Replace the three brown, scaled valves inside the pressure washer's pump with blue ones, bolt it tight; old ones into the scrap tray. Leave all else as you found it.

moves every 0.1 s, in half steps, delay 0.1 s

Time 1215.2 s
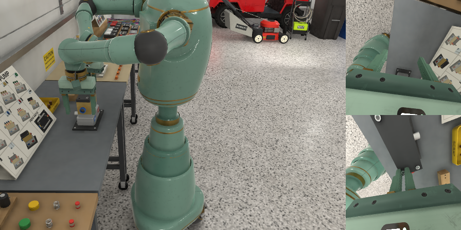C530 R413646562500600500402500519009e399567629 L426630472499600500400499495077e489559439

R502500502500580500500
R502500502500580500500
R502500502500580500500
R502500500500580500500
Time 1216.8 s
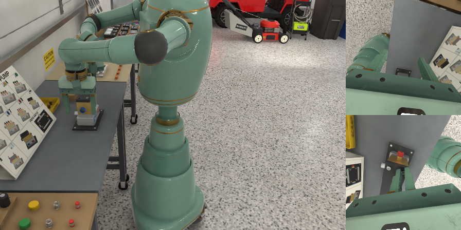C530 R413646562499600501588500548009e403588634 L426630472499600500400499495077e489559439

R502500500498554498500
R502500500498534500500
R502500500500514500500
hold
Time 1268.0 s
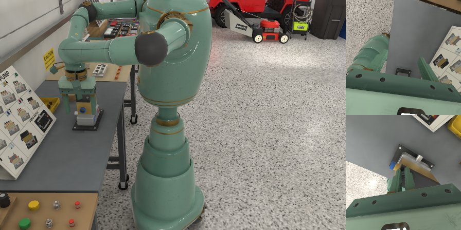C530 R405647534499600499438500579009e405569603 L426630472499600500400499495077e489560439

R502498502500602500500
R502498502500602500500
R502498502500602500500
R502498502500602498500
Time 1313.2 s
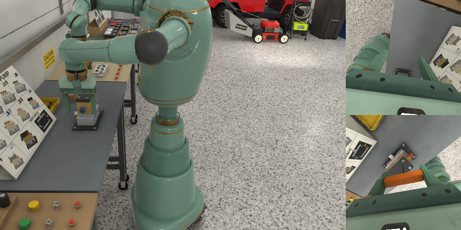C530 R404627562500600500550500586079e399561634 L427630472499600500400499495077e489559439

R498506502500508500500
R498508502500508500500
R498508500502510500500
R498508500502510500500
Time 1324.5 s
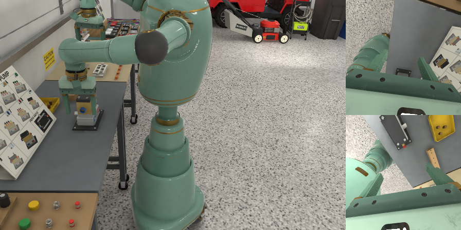C530 R413600576500600499403500524109e406537647 L427630472499600500400499495077e489559439

R503488516500478500500
R502492510500486500500
R501496506
hold
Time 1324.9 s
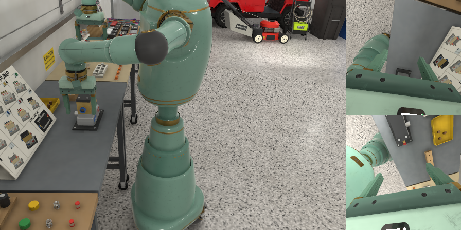C530 R413597579500600499401500510109e408535651 L427630472499600500400499495077e489559439

hold
hold
B498500500
B490500500
B479500500
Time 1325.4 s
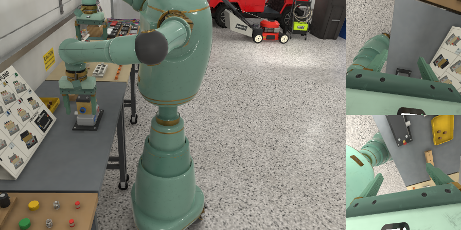C530 R414598580500600499401500510109e408535652 L427630472499600500400499495077e489559439

B469500500
B460500500
B452500500
B445500500
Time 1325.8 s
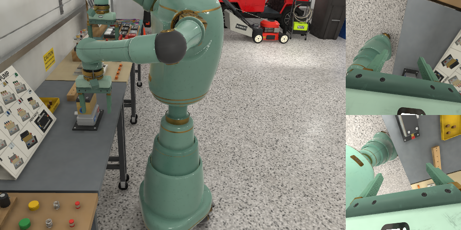C530 R429597583500600499401500510109e421535655 L442630476499600500400499495077e502559443

B439500500
B435500500
B434500500
B435500500
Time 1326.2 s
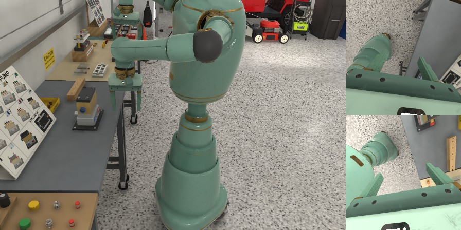C530 R455597590500600499401500510109e446535661 L468630483499600500400499495077e527559449

B437500500
B440500500
B446500500
B454500500
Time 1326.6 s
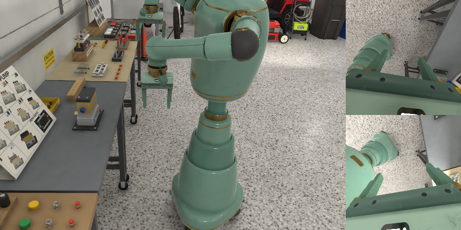C530 R482597597500600499401500510109e473535668 L495630490499600500400499495077e554559456

B463500500
B473500500
B483500501
hold
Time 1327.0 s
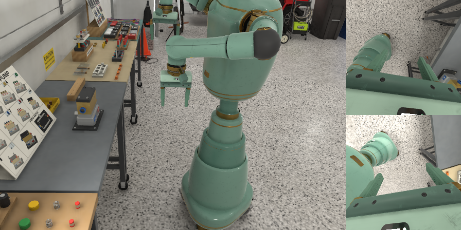C530 R496597601500600499401500510109e489535672 L509630493499600500400499495077e570559460

hold
hold
hold
hold
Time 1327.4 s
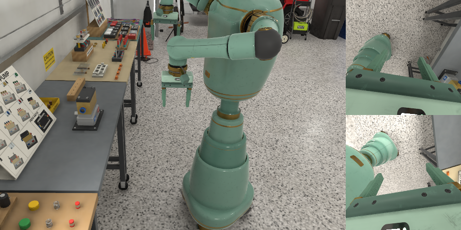C530 R496598601500600499401500510109e491535673 L509630493499600500400499495077e572559461

hold
hold
hold
hold
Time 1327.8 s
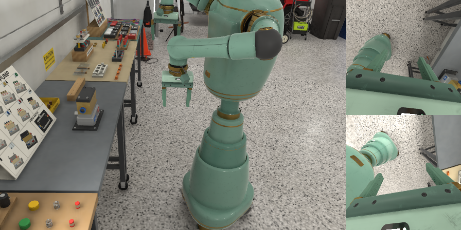C530 R496597601500600499401500510109e490535673 L510630493499600500400499495077e572559461

B502500500
B505500500
B507500500
B509500500
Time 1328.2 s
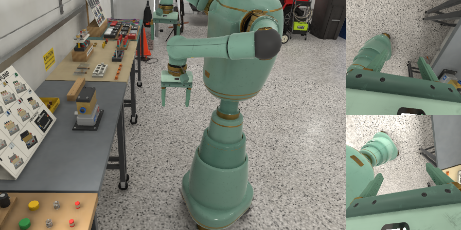C530 R495597600500600499401500510109e489535672 L509630493499600500400499495077e571559460

B512500500
B514500500
B516500500
B518500500
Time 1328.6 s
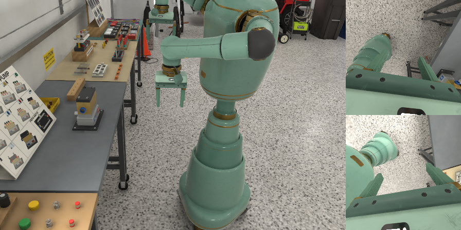C530 R490597599500600499401500510109e485535671 L503630491499600500400499495077e566559459

B520500500
B522500500
B523500500
B525500500
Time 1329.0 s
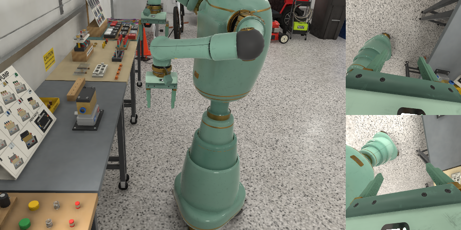C530 R481597597500600499401500510109e476535669 L494630489499600500400499495077e558559457

B526500500
B527500500
B528500500
B529500500
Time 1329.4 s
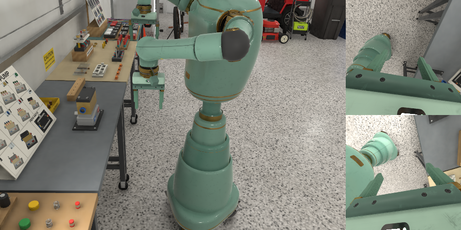C530 R470597594500600499401500510109e465535666 L483630486499600500400499495077e547559454

B530500501
B530500501
B530500500
B530500500
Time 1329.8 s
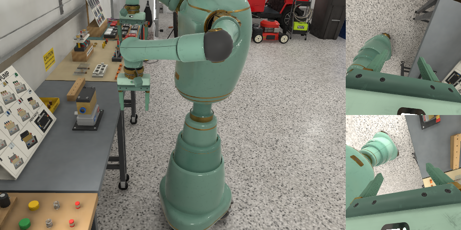C530 R457597590500600499401500510109e452535663 L470630483499600500400499495077e535559451

B530500500
B530500500
B529500500
B528500500
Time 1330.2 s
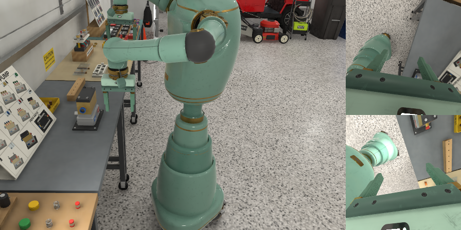C530 R444597587500600499401500510109e440535659 L458630479499600500400499495077e522559447

B528500500
B527500500
B525500500
B523500500
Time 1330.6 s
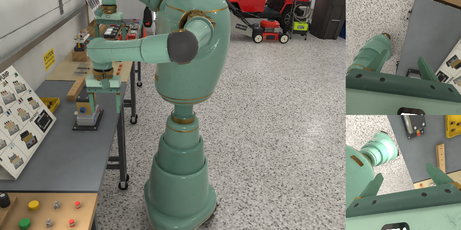C530 R432597584500600499401500510109e428535656 L446630476499600500400499495077e510559444

B522500500
B521500500
B519500500
B517500500
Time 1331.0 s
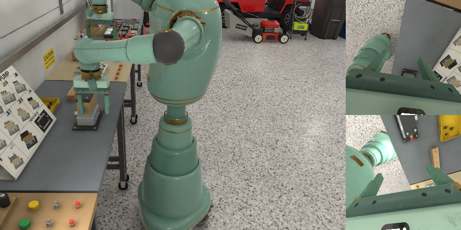C530 R423597582500600499401500510109e418535654 L437630474499600500400499495077e500559442

B514500500
B512500500
B510500500
B508500500
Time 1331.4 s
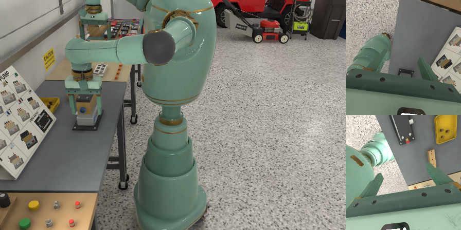C530 R417597580500600499401500510109e412535652 L431630473499600500400499495077e494559440

B506500500
hold
hold
hold
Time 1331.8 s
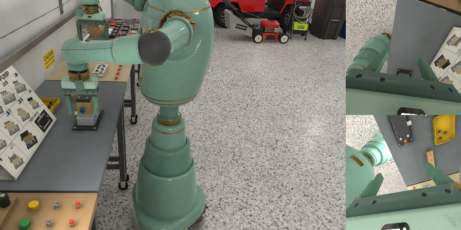C530 R415598579500600499401500510109e409535652 L429630472499600500400499495077e491559440

R498500502500506500500
R493502503500512500500
R489504506500520500500
R488504510500528500500
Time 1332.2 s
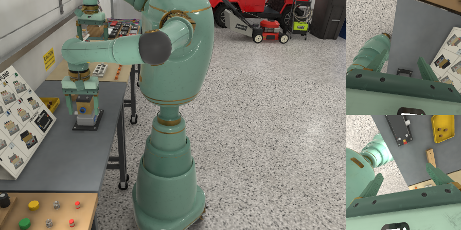C530 R414598580500600499401500516109e409536652 L429630472499600500400499495077e491559440

R486504513500534500500
R486506511500536500500
R483506509500536500500
R483506509500536500500
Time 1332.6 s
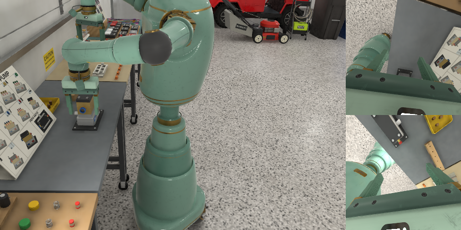C530 R411599582500600499409501541109e409537654 L429630472499600500400499495077e492559440

R486506511500536502500
R486508511500536502500
R485508509500536500500
R485506509500536500500
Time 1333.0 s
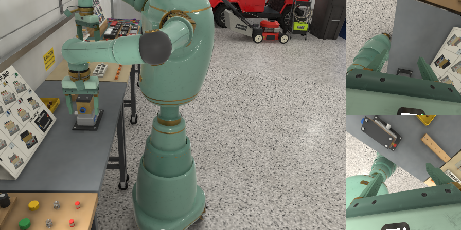C530 R408601584499600499424500565109e409539657 L429630472499600500400499495077e492559440

R484506511500534500500
R484506513500534500500
R486508511500536500500
R485508509500536500500
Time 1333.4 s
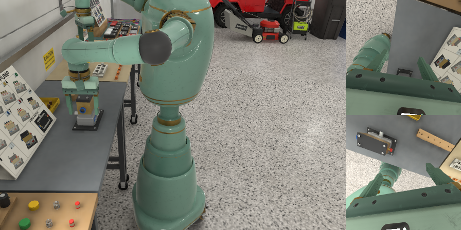C530 R404602587499600499444500583109e410541659 L429630472499600500400499495077e492559440

R484506511500536500500
R484506513500536500500
R486506511500536500500
R485506509502534500500
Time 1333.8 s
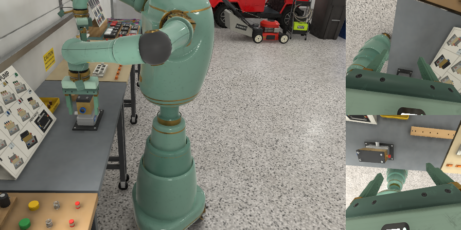C530 R400604589499600499470501595109e410544661 L429630472499600500400499495077e492559440

R483506509502534502500
R483506509500536502500
R484508511498536500500
R484510511498536498500
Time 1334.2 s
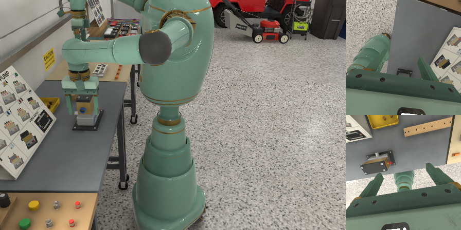C530 R397606591499600500497500600109e410545662 L429630472499600500400499495077e492559440

R486510511497534496500
R485510509497534496500
R485510509497536496500
R485512509495536497500
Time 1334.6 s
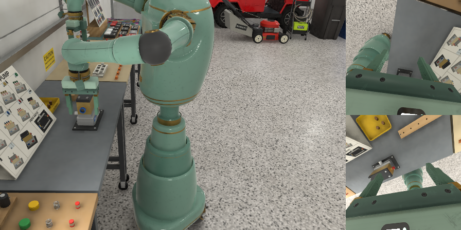C530 R393608593501600498524502597109e410548665 L429630472499600500400499495077e492559440

R485512509495534497500
R485512509497534496500
R485510507497536494500e503504507
R485508507495536495500e504506509
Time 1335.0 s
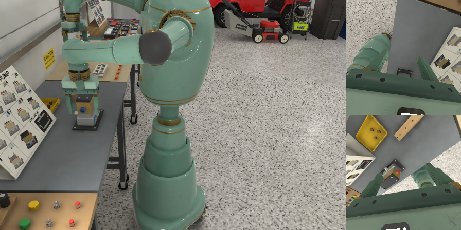C530 R390611595503600494549503587109e410552667 L429630472499600500400499495077e492559440

R485510509495534497500
R485510509495534497500
R485512509497536496500
R483510507497536496500
